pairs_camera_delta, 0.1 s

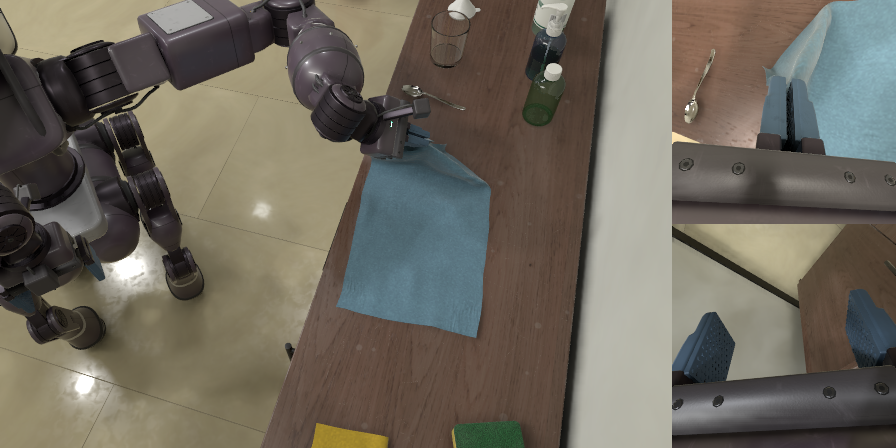R -401 85 832, 5 52 85, 88 -42 20, 94. L 141 -148 991, 79 14 60, -15 99 -3, 3. Camera 1691, -5 -52 -85

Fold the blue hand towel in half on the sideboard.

R: position x=+0 y=+0 z=+0 | L: position x=-12 y=+35 z=-38 rotation rx=+9.5 ry=+0.4 rz=-0.1 grip=+2
